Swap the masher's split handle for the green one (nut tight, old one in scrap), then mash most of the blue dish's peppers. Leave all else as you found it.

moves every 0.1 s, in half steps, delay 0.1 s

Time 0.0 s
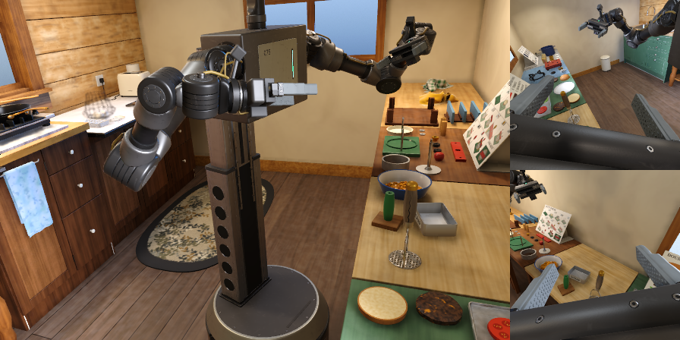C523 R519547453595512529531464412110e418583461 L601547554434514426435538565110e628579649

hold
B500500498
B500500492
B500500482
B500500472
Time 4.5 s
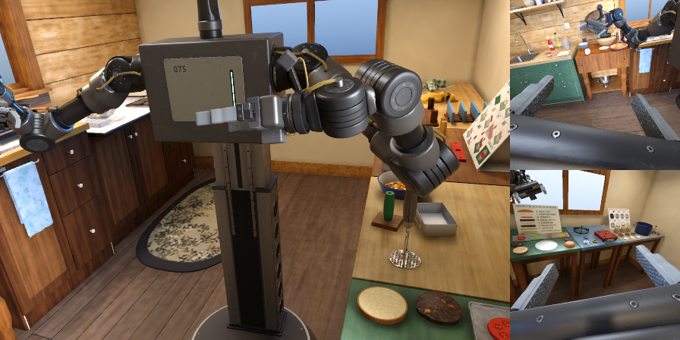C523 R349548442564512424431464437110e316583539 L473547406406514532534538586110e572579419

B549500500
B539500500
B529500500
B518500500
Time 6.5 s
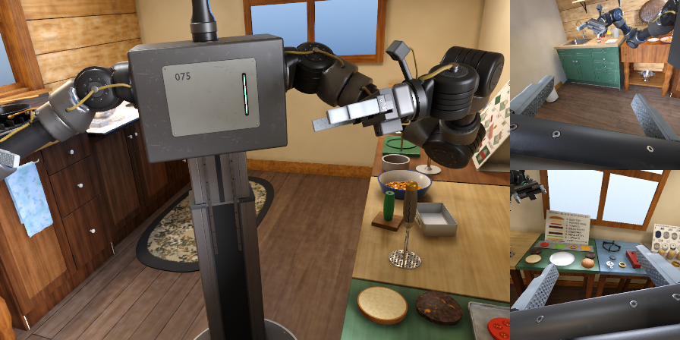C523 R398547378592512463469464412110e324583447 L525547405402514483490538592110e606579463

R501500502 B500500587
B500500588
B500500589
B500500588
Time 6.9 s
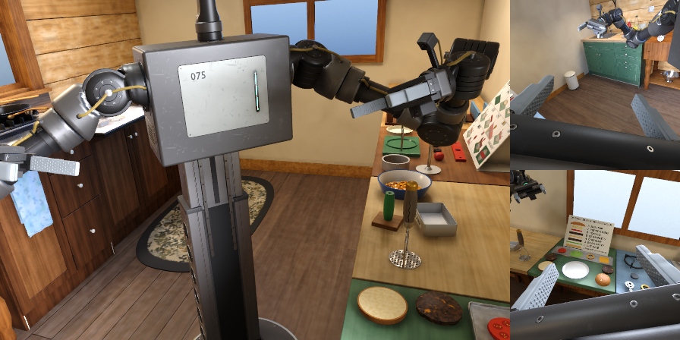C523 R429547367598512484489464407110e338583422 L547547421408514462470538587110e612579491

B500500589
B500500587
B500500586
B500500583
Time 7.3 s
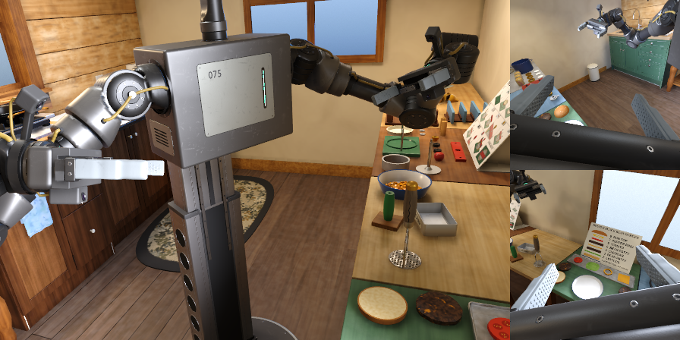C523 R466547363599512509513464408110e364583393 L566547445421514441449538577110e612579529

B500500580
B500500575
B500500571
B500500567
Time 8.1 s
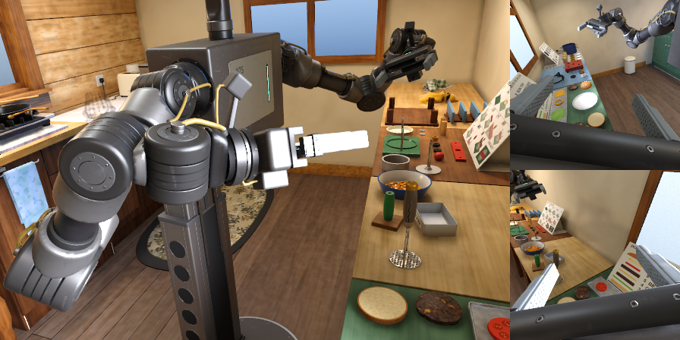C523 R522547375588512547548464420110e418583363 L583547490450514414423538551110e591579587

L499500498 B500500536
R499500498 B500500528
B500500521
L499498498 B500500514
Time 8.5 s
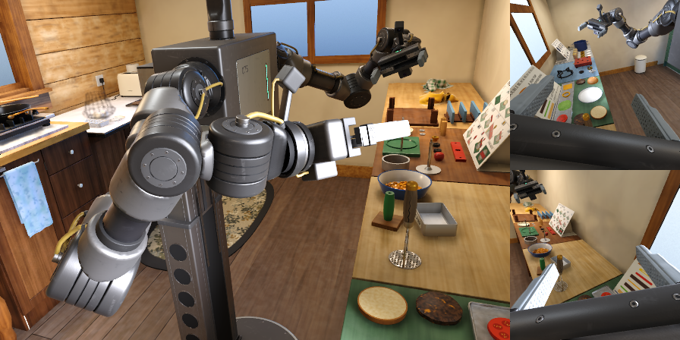C523 R535547382583512555555464425110e434583360 L584548502459514410418538543110e582579600

R496500498 L498498497
hold
L499500498
hold
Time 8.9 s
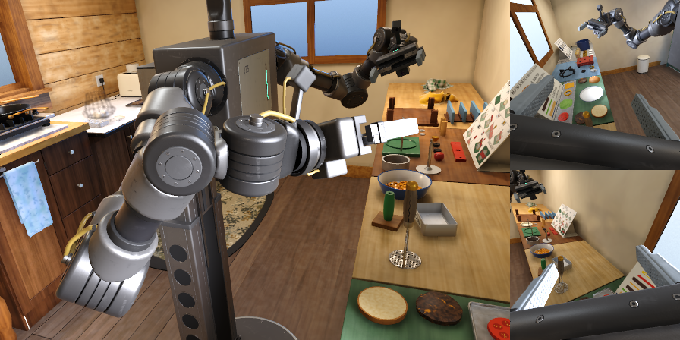C523 R537547383582512556557464426110e438583359 L584547504460514409418538542110e580579603

hold
hold
R503506505 L500504496502500499500
R505516511501498502495 L498510489506500499497
R511532521504498502500 L498520478513500494500e513478494
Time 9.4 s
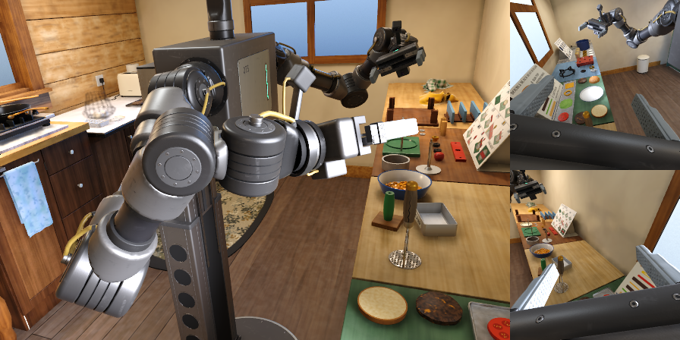C523 R537548383582512556556464426110e438583359 L584548504460514409418538542110e580579603

R518546529505498504485 L499530468519500493491e519466493
R525564541506496506500 L497540454525500491500e525456484
R529578550506494506490 L496548448530498491494e531450474
R534592559509494506500 L495558439535498488500e536444459
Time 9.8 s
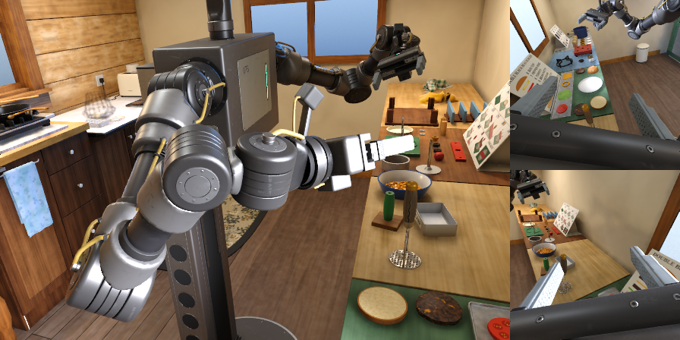C523 R541558390580513559559468426088e440591363 L583554496461528412419536547095e585571599

R536600565509494506490 L495564435538498486494e540436447
R539604570510494508500 L496566429540498485500e541428437
R539604570508492509490 L496566429540498485494e539418431
R540604567508492509500 L497564431540498485500e535418419
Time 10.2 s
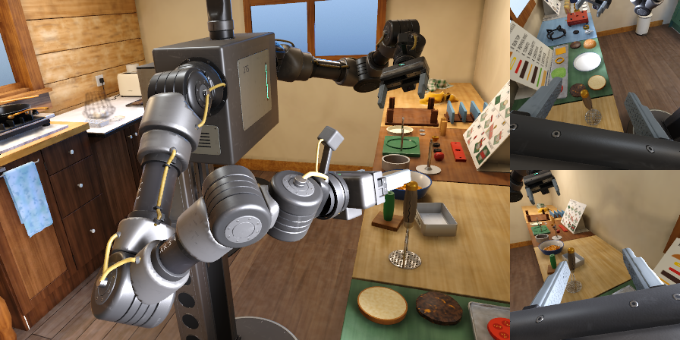C523 R548577402577512563564475427068e445603371 L583566484465552422422530555083e593559588

R538604568508492509493 L496564434540498485494e529416411
R538604568508494509500 L496564434542496483500e524414398
R538604568508494509494 L496564434542496483494e514412390
R538604568508494509500 L496560434540496482500e506416381
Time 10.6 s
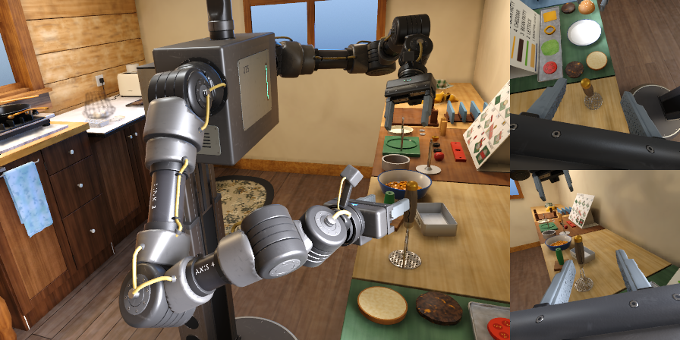C523 R554594414573513567568482429058e449611379 L582577472471571436424523560077e597547575

R538606568509494511500 L499558437540496482494e493422372
R537604567507494512500 L499554446543496482500e480420362
R538604568506494510500 L499548456547496480490e465410357
R536594562505494508500 L500534467548496479500e450406359
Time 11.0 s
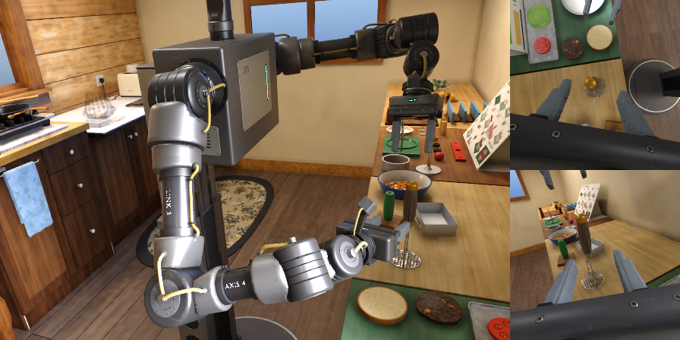C523 R562614427569513571572491431052e455620389 L582589460481589458424514564065e596532551

R532590558507494507503 L499528479547496480495e437410369
R527572547506496506500 L501516490540496482500e434426388
R520558539504498507500 L503508498534496483500e438442409
R515540528501498506495 L505502504526498489500e451462434
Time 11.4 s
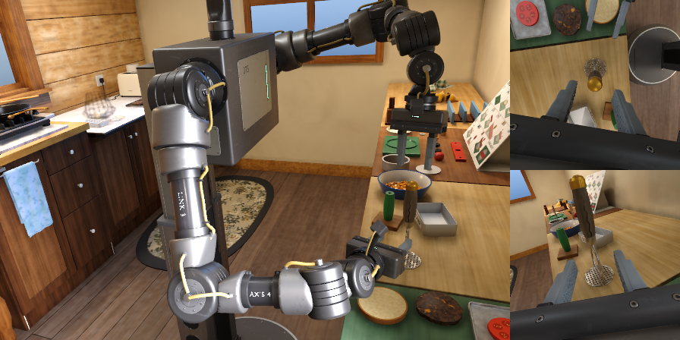C523 R569633439566513574575498434055e463625398 L582595455495599489424503565050e583513522

R510526520 L503500505518498491500
R505514508
hold
L501498502
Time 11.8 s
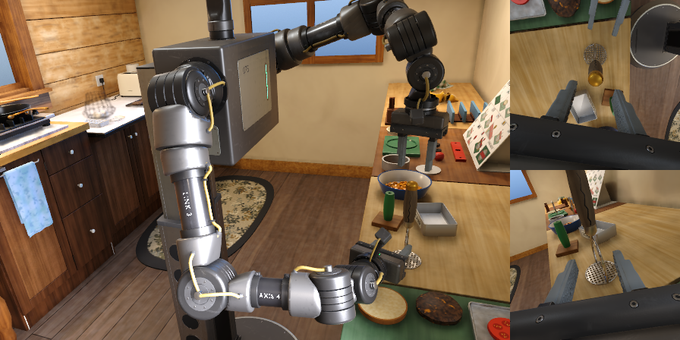C523 R570637442565514575576500435050e465626400 L583595456500600500423500564050e578510516

hold
hold
hold
hold
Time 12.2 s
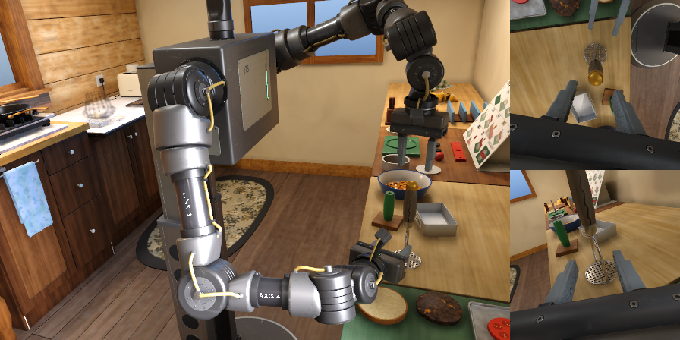C523 R570637442565514575576500435050e465626400 L583595456500600499423500564050e579510516

R506500506 L500504500e495492496
R511502514 L498508501e493488497
R521504527 L498514501e494494494
R527506535 L499522503500502500500e500504496
R536508543 L499526503500506500500
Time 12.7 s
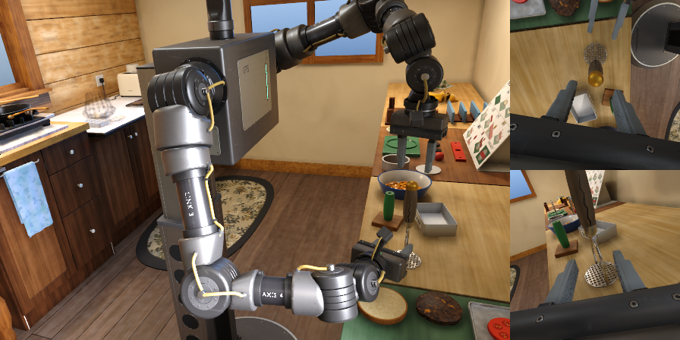C523 R573638445565514575576500435050e468627402 L582597456500600500423500564050e578509515

R542508549 L499528503500512500503
R543510551 L499528503500524500500
R541508550 L501524502500540500497
R536508543 L500520500500556500500
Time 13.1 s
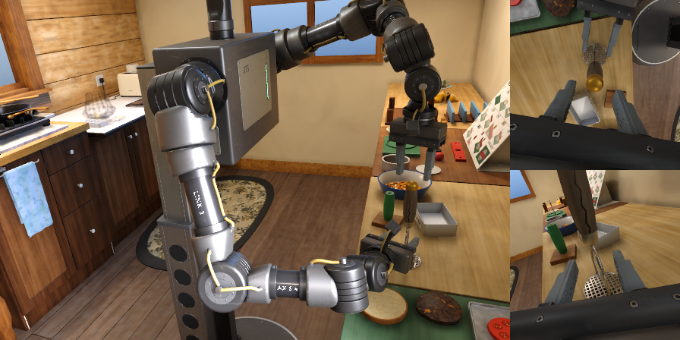C523 R581640454565514575576500435050e476627408 L583602457500600500431500572053e578511515

R532506536500500500486e530498510 L500518500500564500493
R525506529e522494501 L500518500500570500500
R517504520500500500460e515494493 L500516500500572500500
R509502511500502500460e505494492 L500514500500566500500
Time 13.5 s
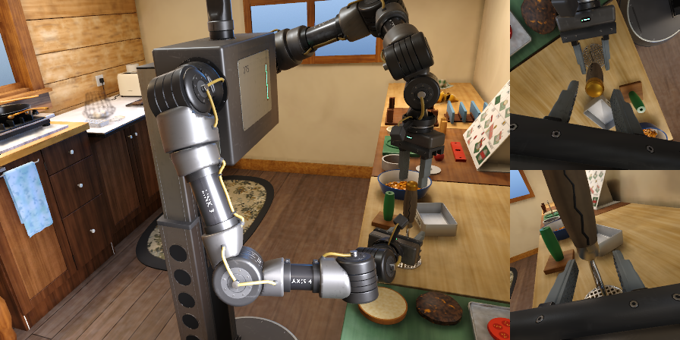C523 R587641461564514575576500435036e480627409 L583606457500600500467500594046e577510513

R505500504500502500471e501496490 L498512501500556500500
L498508501500540500503
L500506500500528500500
L500504500500514500500
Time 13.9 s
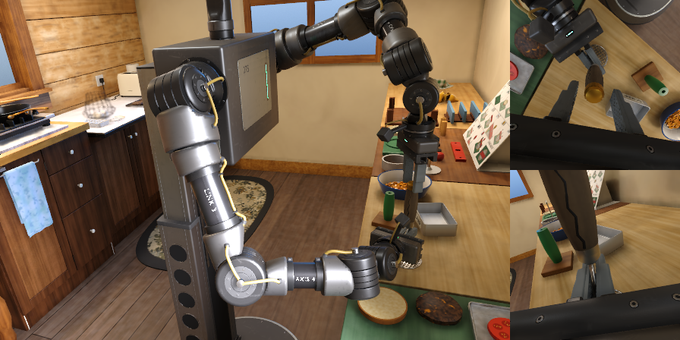C523 R588641462565514575575500434005e481626408 L582608457500600500499500600046e576510513

L500502500500506500495
hold
hold
hold
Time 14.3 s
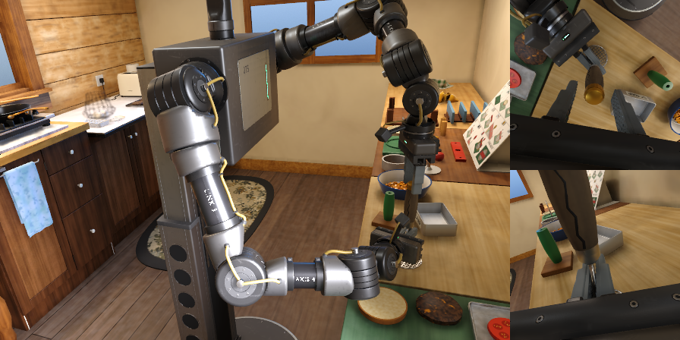C523 R588641462565514575575500434005e480626408 L582608457500600500505500600047e576509512

hold
hold
L502498499
L502498499500500500471
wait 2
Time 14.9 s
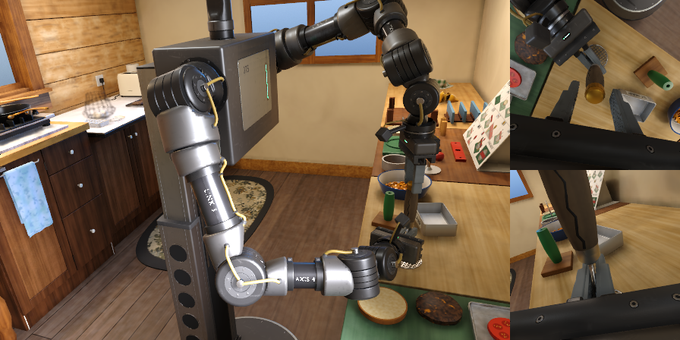C523 R588641462565514575575500434005e480626408 L583608456500600500505500600044e576509512

hold
hold
hold
L500500500500492500500
L500500500500450500500
